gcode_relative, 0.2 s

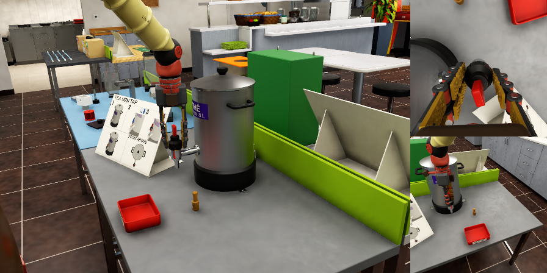R 728 223 172, 0 0 -100, -84 54 0, 42. Base. Camera 125 -663 583, 59 72 -35, 76 -65 -4

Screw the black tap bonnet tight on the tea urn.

G91 G1 X-0.3 Y-0.1 Z-0.8 A-0.1 B0.2 C-9.6 S53.8
